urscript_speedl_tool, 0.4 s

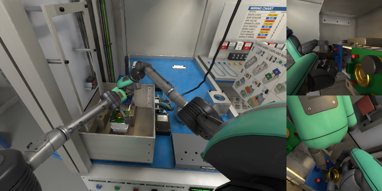R -98 459 617, 1 97 23, -100 -1 6, 18, tips 19 24 107, 19 69 108, 6 45 63, -10 41 57, -21 40 52. L -147 451 535, -54 73 43, -59 4 -81, 0, tips 33 -78 95, 29 -110 122, 5 -40 64, -10 -37 59, -22 -38 54. Base. Head -36 36. Camera 1436, 1 60 80, 100 -2 0

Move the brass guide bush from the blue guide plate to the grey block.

speedl(in_tool([-0.009, -0.017, -0.034, 0.00, 0.00, 0.00]), a=5) # right
rq_move(248) # right
set_thumb([-0.003, -0.022, 0.011]) # right
set_index([-0.005, 0.020, 0.017]) # right
set_middle([0.000, 0.000, 0.000]) # right
set_ring([-0.001, 0.006, -0.003]) # right
set_little([-0.001, 0.003, -0.004]) # right
speedl(in_tool([0.000, 0.000, 0.000, 0.00, 0.00, 0.00]), a=5) # left
rq_move(255) # left
set_thumb([0.000, 0.000, 0.000]) # left
set_index([0.000, -0.005, -0.001]) # left
set_middle([0.000, 0.000, 0.000]) # left
set_ring([0.000, 0.000, 0.000]) # left
set_little([0.000, 0.000, 0.000]) # left
set_base([0.000, 0.000, 0.000])
set_head([0.00, 0.00])
